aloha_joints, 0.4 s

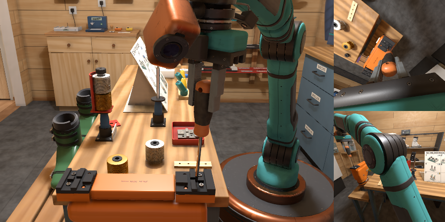R joints 11 25 50 -1 104 10, 865 -168 1117, 2 -3 -100, 37 93 -2, 31. Camera 1338 -55 1292, -87 -33 -37, -36 93 1
[0.200, 0.440, 0.864, -0.023, 1.807, 0.170, 0.29]

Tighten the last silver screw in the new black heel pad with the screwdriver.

[0.207, 0.440, 0.864, 0.011, 1.806, -0.826, 0.20]
